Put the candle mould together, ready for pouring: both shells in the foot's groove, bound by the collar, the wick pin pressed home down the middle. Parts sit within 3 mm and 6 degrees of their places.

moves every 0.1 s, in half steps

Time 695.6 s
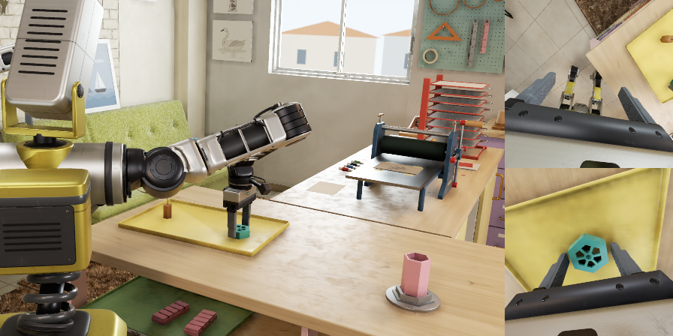C514 R495636615500600499458499409073e521549556 L377568599500600500598500520110e319537563

hold
R500502500
R500500500500500500492
hold
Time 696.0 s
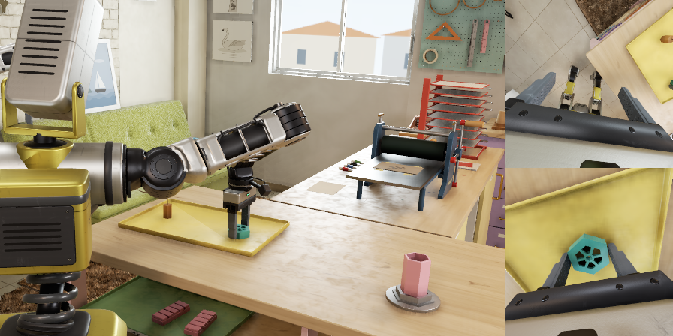C514 R495637615500600500458500409065e521549557 L377568599500600500598500520110e319537563

R500500500500500500492
hold
R500500500500500500492
hold
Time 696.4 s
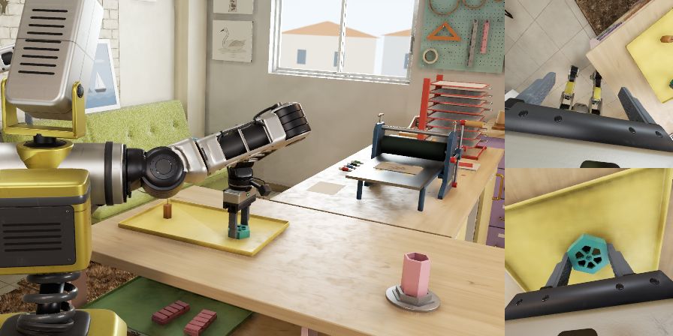C514 R495637615500600500458500409058e521549557 L377568599500600500598500520110e319537563

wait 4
R500492500
R500482500
R498466500
R500448498
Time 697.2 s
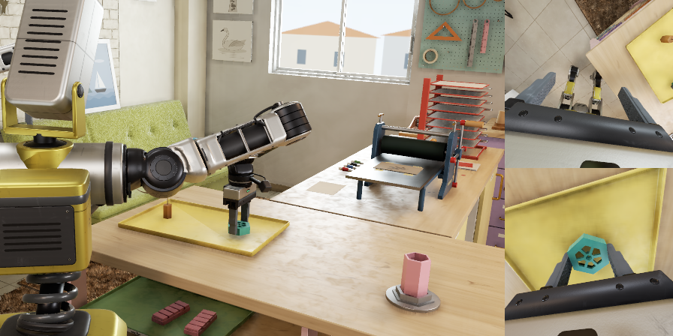C514 R495633615500600500458500409058e522548555 L377568599500600500598500520110e319537563

R503430497
R508420491
R525426477
R545444461500502500500e515488438
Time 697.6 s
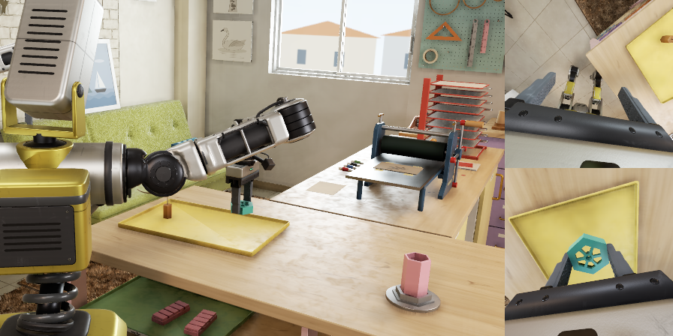C514 R498617613500600500458500409058e524546547 L377568599500600500598500520110e319537563

R558466449e511480431
R565482444498504500500e503470431
R570490441e496468434
R572490440
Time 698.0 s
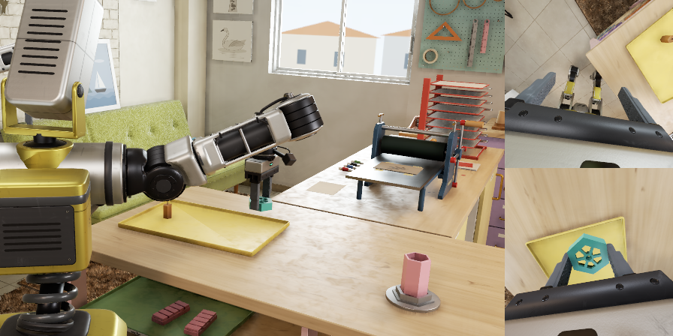C514 R511612601499600500456500410058e525540532 L377568599500600500598500520110e319537563

R570488439498502498500
R568488441500504498500
R566488441
R568486441498502500500
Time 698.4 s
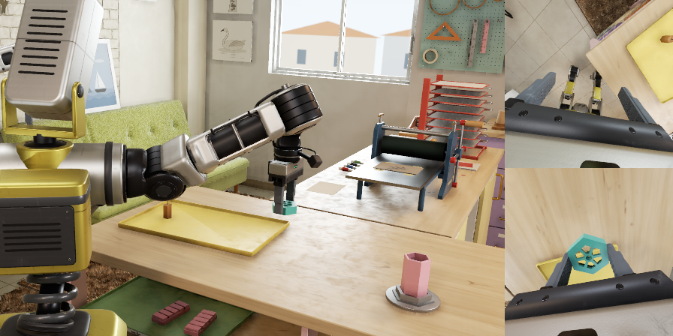C514 R524610590500600500455500411058e522535519 L377568599500600500598500520110e319537563

R568488441498502500500
R568490441500502500500
R568490441500504500500
R568488441
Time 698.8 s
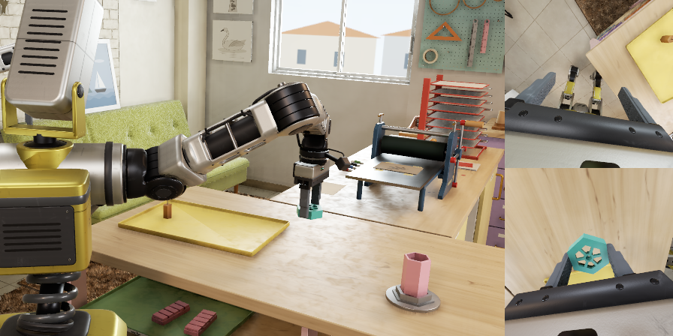C514 R539607577499600500453500412058e520533509 L377568599500600500598500520110e319537563

R568488441
R568488441498502498500
R568488441
R568488441500502500500
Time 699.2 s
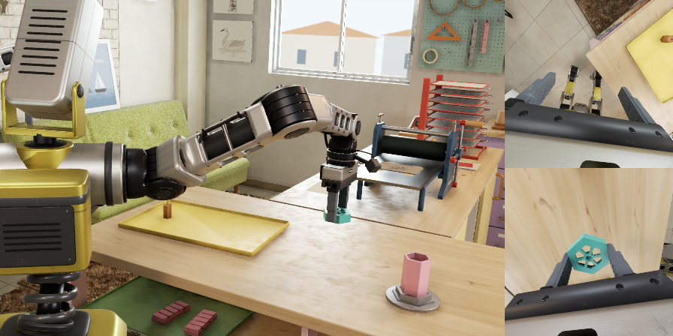C514 R555604562500600500452500412058e518534503 L377568599500600500598500520110e319537563

R568488441500504500500
R570490439
R570492439
R570494441498502500500
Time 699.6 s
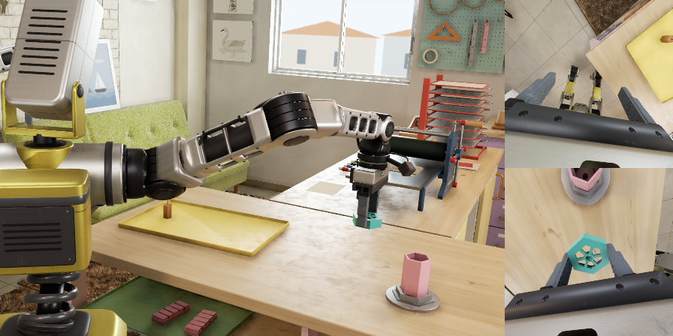C514 R570602549499600500450500413058e519537500 L377568599500600500598500520110e319537563

R572496442
R571502444
R569508443
R567514445
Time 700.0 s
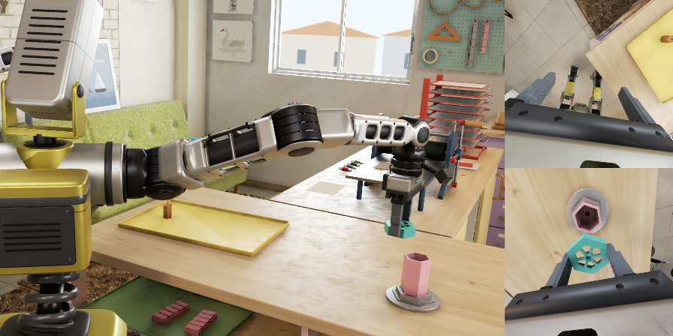C514 R584602538499600500449499414058e523543503 L377568599500600500598500520110e319537563

R549526462
R527536479
R512532492
R504518499
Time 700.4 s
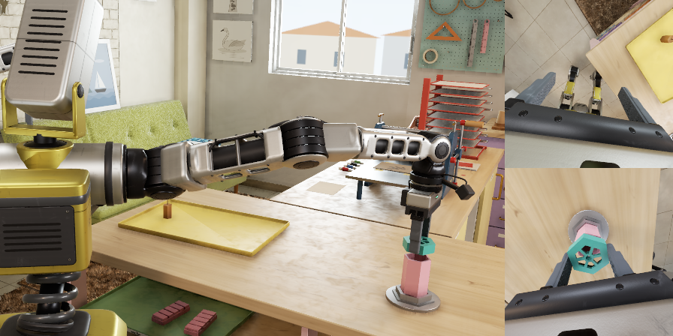C514 R593609531499600499449499414058e526549506 L377568599500600500598500520110e319537563

R500510500
R498508500
hold
hold
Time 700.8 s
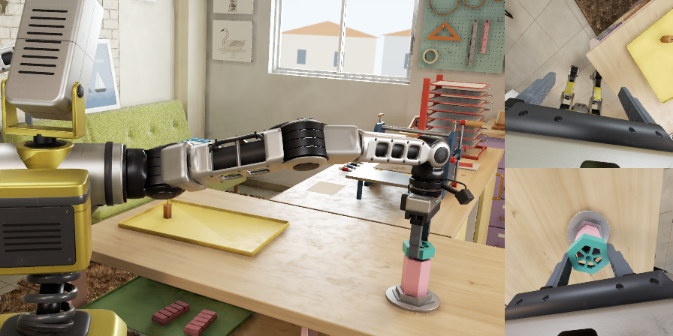C514 R593610531500600499449499414058e526549506 L377568599500600500598500520110e319537563

R500500502
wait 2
R500502500502500500500
R500504498
R500506498
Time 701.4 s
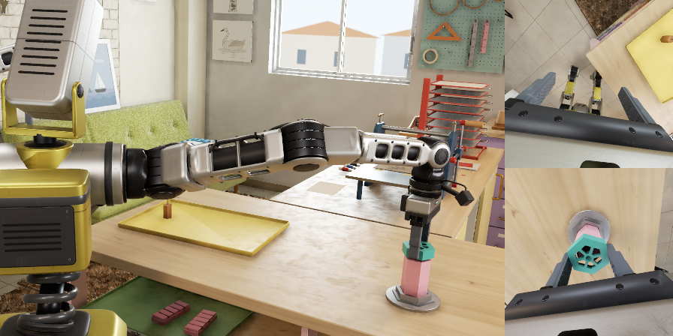C514 R593611531499600500449500414058e526550505 L377568599500600500598500520110e319537563

R500506498
R500506500
R500508500
hold
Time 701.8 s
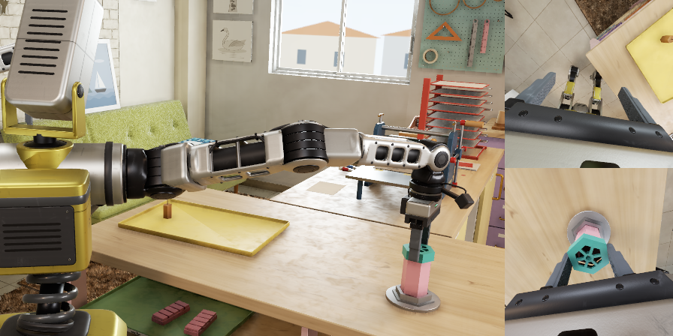C514 R593612531500600500449500414058e526550505 L377568599500600500598500520110e319537563

R500506500
R500506502
R498506502
R498506500
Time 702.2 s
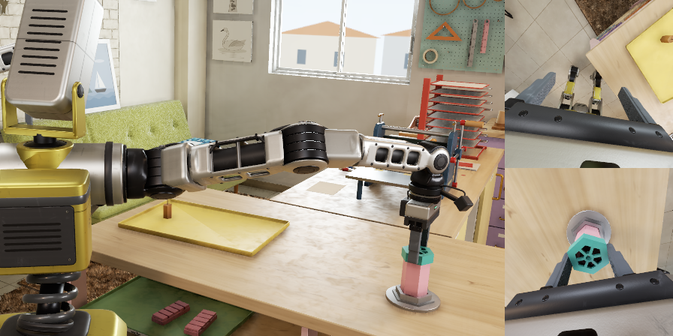C514 R593614531499600500449500414058e526551505 L377568599500600500598500520110e319537563

R500506498
R502506500
R500506500
R500506500
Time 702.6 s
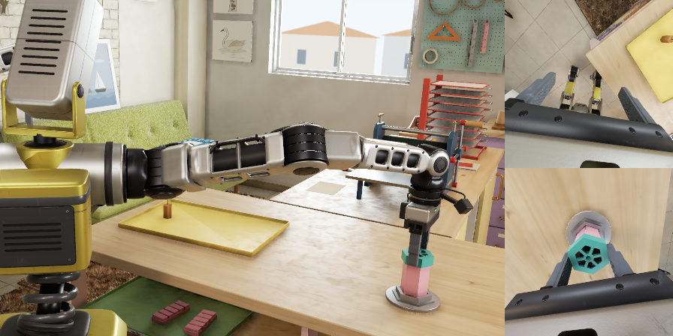C514 R593615531499600500449500414058e526551505 L377568599500600500598500520110e319537563

R500506500
hold
R500504500
R500504500
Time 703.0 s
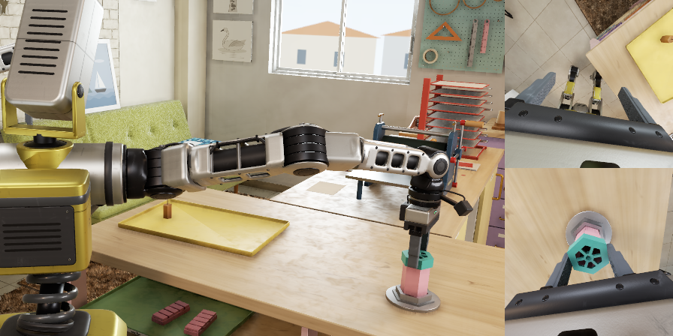C514 R593616531499600500449500414058e526552505 L377568599500600500598500520110e319537563

R500506500
R500506500
R500508502
hold
R500508502502500500500
hold
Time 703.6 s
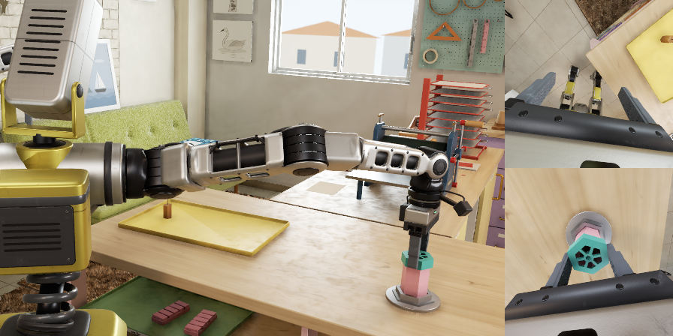C514 R593616531500600500449500414058e526552505 L377568599500600500598500520110e319537563

hold
R500506502500500500514
R500504502500500500519
hold
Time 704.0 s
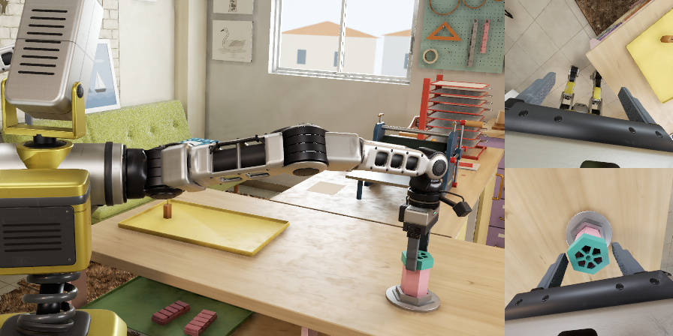C514 R593617531500600500449500414077e526552505 L377568599500600500598500520110e319537563

hold
hold
R500498500
R500492500
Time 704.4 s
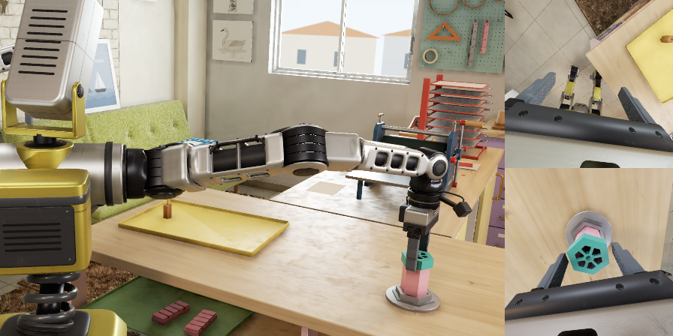C514 R593617531500600500449500414077e526552505 L377568599500600500598500520110e319537563

R500484500
R500476500
R500470500
R500464500
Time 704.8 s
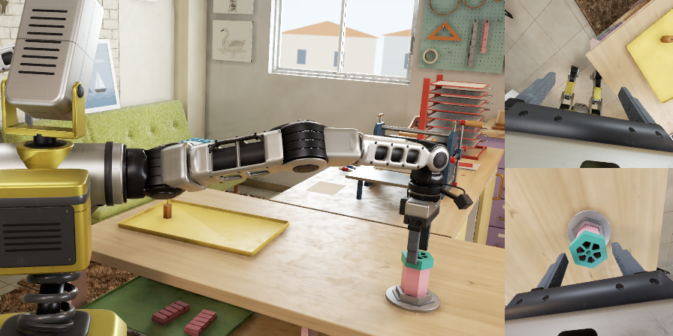C514 R593612531500600500449500414077e526550505 L377568599500600500598500520110e319537563

R500462500
R500476500
hold
hold
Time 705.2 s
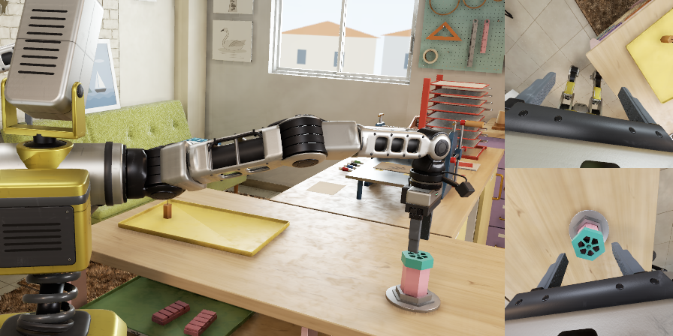C514 R593607531500600500449500414077e525548505 L377568599500600500598500520110e319537563

hold
R493498505
R485496513
R472494525
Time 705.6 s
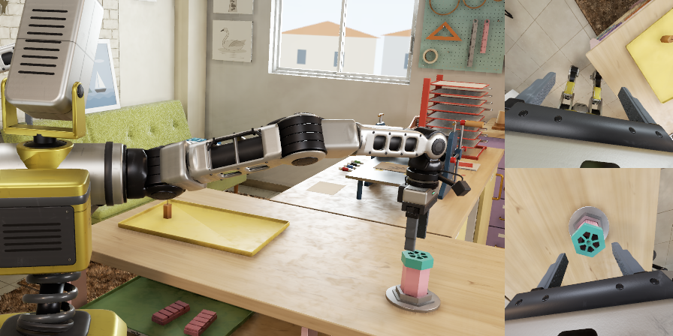C514 R591606533500600500449500414077e525547505 L377568599500600500598500520110e319537563

R459492536
R442488549
R428488560
R423490565502498500500
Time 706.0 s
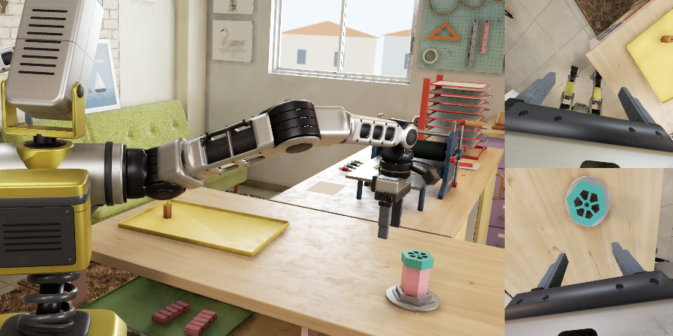C514 R577604544500600500449500414077e521540501 L377568599500600500598500520110e319537563

R423494565502496502495e487480493
R424496566500496502500e492484500
R424498568500496500492
R422498567500494500500
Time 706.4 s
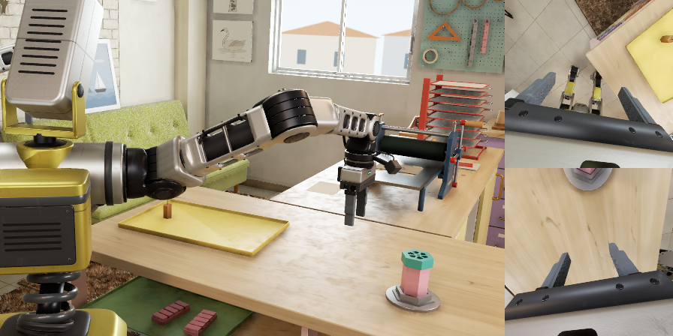C514 R561603559501600500452500412068e518535501 L377568599500600500598500520110e319537563

R423498565502494502496
R423498565502496502500
R423498565500496500496
R422500567500494500500
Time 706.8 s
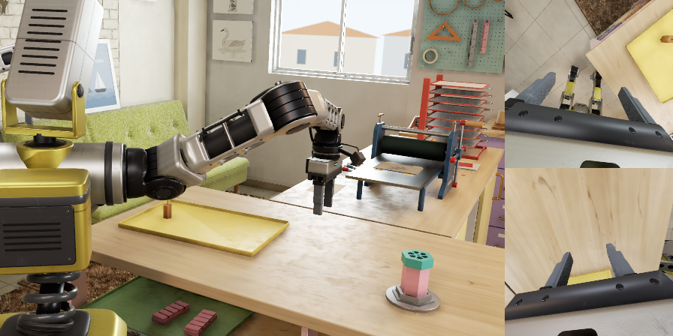C514 R544603573501600500456500410060e518532506 L377568599500600500598500520110e319537563

R424500568502494502495
R424498566502496502500
R423496563500496500496
R421496563500494500500
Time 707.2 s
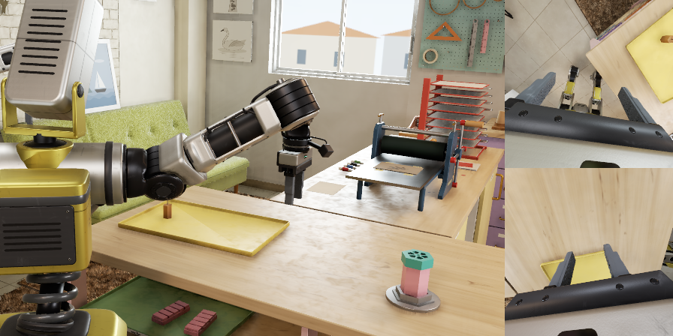C514 R527602587500600500459500409051e520532515 L377568599500600500598500520110e319537563

R421496563500494500496
R419498560500494502500
R418498558502496502495
R418498556502496500500
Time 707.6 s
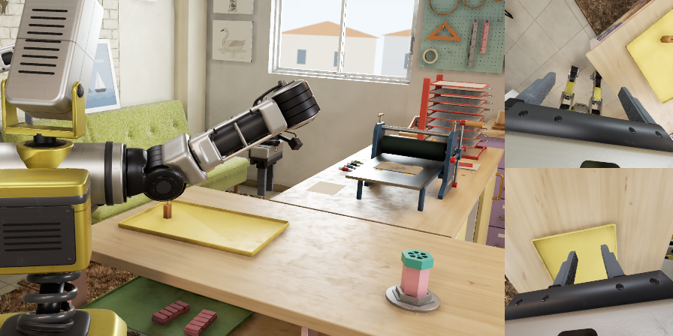C514 R509601600500600500462500407042e522534528 L377568599500600500598500520110e319537563

R416498556500494500496e493502570
R414498557e482492574
R414496557502496500500e469482575
R416496558502494500500e457472575
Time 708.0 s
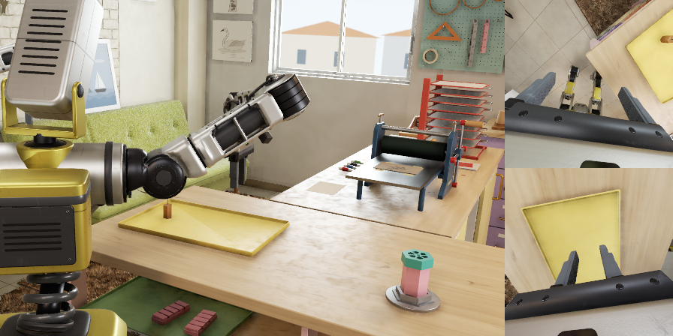C514 R491601612501600499466500406038e518532545 L377568599500600500598500520110e319537563

R416496558
R414496557502496502500
R414496557502494502497
R414496557e438490569
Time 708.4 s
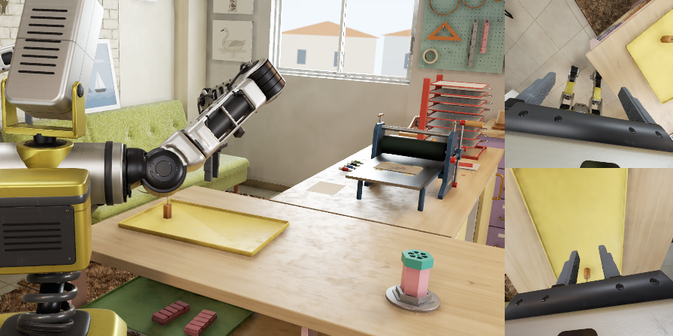C514 R472600624500600499469499405035e506527561 L377568599500600500598500520110e319537563

R414498559502498500500e448510571
R414498557502498500500e454526570
R416498558e453534568
R416498558e441530565
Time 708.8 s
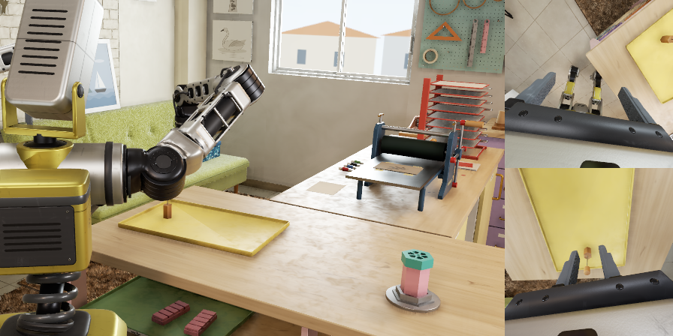C514 R454600636500600500470500405035e495531576 L377568599500600500598500520110e319537563

R418500556e434524557
R433510545e445528547
R454522531e470538536
R480524516e491532523
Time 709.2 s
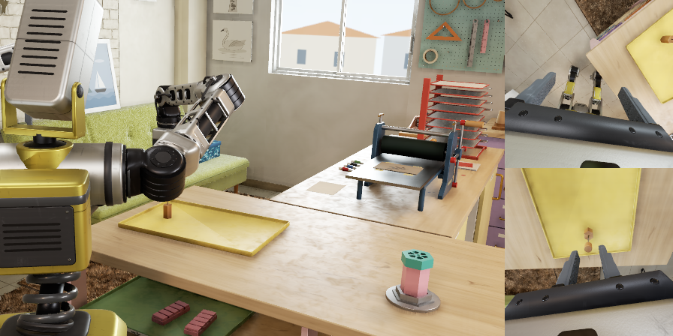C514 R442602644500600500470500405035e483538587 L377568599500600500598500520110e319537563

R495520505
R500512500
hold
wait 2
R500502500
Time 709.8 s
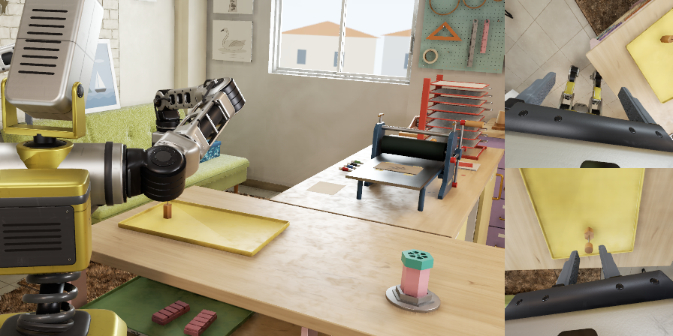C514 R441605645500600500470500405035e484540588 L377568599500600500598500520110e319537563

R500508500500500500497
R500516500
R500522500
R500524500
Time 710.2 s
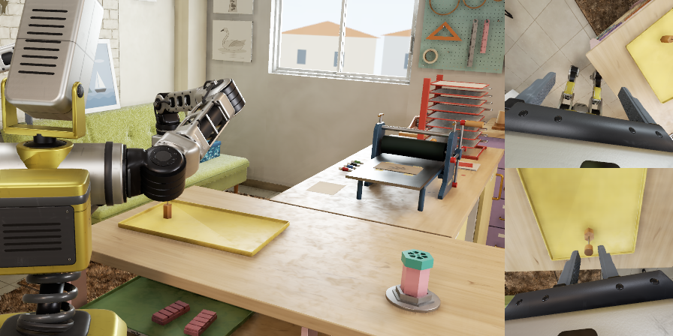C514 R441608645500600500470500405032e484541588 L377568599500600500598500520110e319537563

R500524500
R500518500
R500510500500500500497
R498504500500500500497
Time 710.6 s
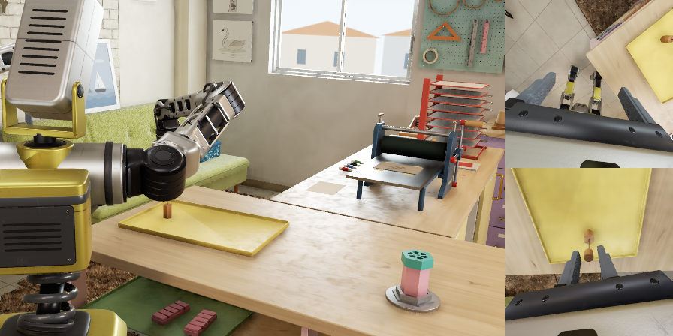C514 R441612645500600500470500405029e484542589 L377568599500600500598500520110e319537563

hold
hold
R500500500500500500471
hold
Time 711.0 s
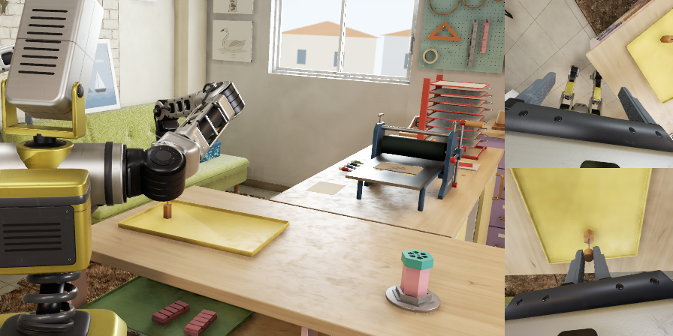C514 R441612645500600500470500405015e483542589 L377568599500600500598500520110e319537563

hold
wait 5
R500498500
R500494500
R500490500
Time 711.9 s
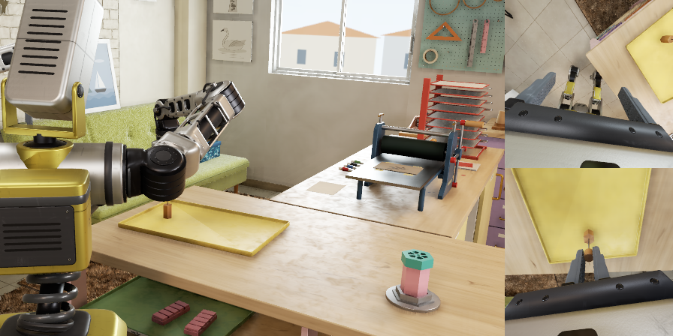C514 R441611645500600500470500405015e483542589 L377568599500600500598500520110e319537563

R500486500
R500480500
R500474500
R500472500
